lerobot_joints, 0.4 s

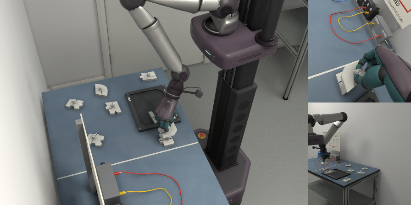R joints 15 79 28 127 0 -51 -49, 358 156 106, -1 1 -100, 83 55 0, 2, tips 14 36 124, 19 61 124, 6 43 74, -10 40 66, -22 39 60. Torso joints 966. Camera 854 1058 1378, -29 -61 -74, -90 43 0
{"j1.pos": 15.0, "j2.pos": 79.3, "j3.pos": 27.9, "j4.pos": 126.9, "j5.pos": -0.1, "j6.pos": -50.6, "j7.pos": -49.0, "grip.pos": 2, "thumb_x.pos": 13.5, "thumb_y.pos": 35.7, "thumb_z.pos": 123.9, "index_x.pos": 18.9, "index_y.pos": 61.3, "index_z.pos": 123.6, "middle_x.pos": 6.1, "middle_y.pos": 43.3, "middle_z.pos": 74.1, "ring_x.pos": -9.7, "ring_y.pos": 40.3, "ring_z.pos": 66.0, "little_x.pos": -21.5, "little_y.pos": 39.2, "little_z.pos": 59.7, "t1.pos": 965.6}

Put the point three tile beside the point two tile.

{"j1.pos": 19.8, "j2.pos": 84.1, "j3.pos": 32.5, "j4.pos": 128.3, "j5.pos": 18.8, "j6.pos": -70.0, "j7.pos": -37.2, "grip.pos": 0, "thumb_x.pos": 14.2, "thumb_y.pos": 38.8, "thumb_z.pos": 123.2, "index_x.pos": 19.0, "index_y.pos": 57.3, "index_z.pos": 122.5, "middle_x.pos": 6.3, "middle_y.pos": 43.3, "middle_z.pos": 73.4, "ring_x.pos": -9.8, "ring_y.pos": 40.3, "ring_z.pos": 66.1, "little_x.pos": -21.3, "little_y.pos": 39.3, "little_z.pos": 59.8, "t1.pos": 965.2}
